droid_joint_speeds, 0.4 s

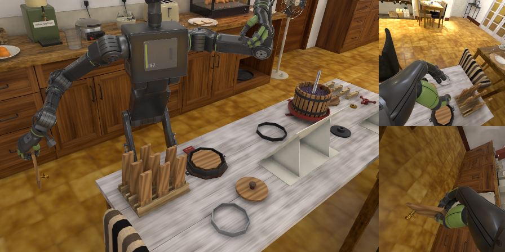R joints -40 45 35 104 18 -90 60, 150 -626 811, -39 4 -92, 17 -98 -11, 7, tips 17 37 125, 22 60 122, 4 58 120, -10 40 66, -21 39 60. L joints 85 52 -25 103 91 -100 75, 441 217 1339, 2 -70 -71, -98 -14 11, 34, tips 15 -22 124, 24 -71 126, 7 -72 125, -10 -40 66, -21 -39 60. Torso joints 464. Base. Camera 1362 -444 1679, -75 36 -55, 41 91 4

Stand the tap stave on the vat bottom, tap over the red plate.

[0.10, 0.10, -0.03, -0.03, 0.09, -0.06, -0.09, 1.00, 0.000, 0.000, 0.000, 0.000, 0.000, 0.000, 0.000, 0.000, 0.000, 0.000, 0.000, 0.000, 0.000, 0.000, 0.000, -0.17, 0.06, 0.03, 0.09, -0.01, 0.10, -0.03, 0.64, 0.000, 0.000, 0.000, 0.000, 0.000, 0.000, 0.000, 0.000, 0.000, 0.000, 0.000, 0.000, 0.000, 0.000, 0.000, 0.000, 0.000, 0.000, 0.000]
